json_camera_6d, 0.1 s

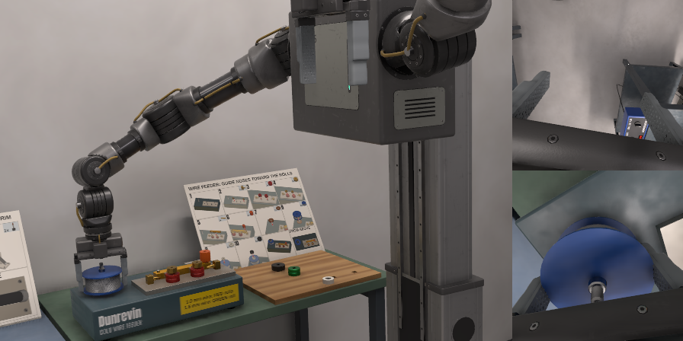R -384 284 1729, 5 98 17, 96 -10 27, 97. L 93 -119 852, 5 98 17, 41 13 -90, 110. Base. Camera 1417, -5 -98 -17
{"right": {"position": [-0.384, 0.284, 1.729], "rotation": [-0.279, -0.147, 0.949, 0.959, -0.099, 0.266], "gripper": 0.097}, "left": {"position": [0.093, -0.119, 0.852], "rotation": [0.910, -0.118, 0.397, 0.410, 0.132, -0.902], "gripper": 0.110}, "base": [0.000, 0.000, 0.000]}

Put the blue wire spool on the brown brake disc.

{"right": {"position": [-0.384, 0.281, 1.728], "rotation": [-0.279, -0.148, 0.949, 0.959, -0.097, 0.266], "gripper": 0.087}, "left": {"position": [0.095, -0.119, 0.851], "rotation": [0.910, -0.117, 0.397, 0.411, 0.133, -0.902], "gripper": 0.110}, "base": [0.000, 0.000, 0.000]}
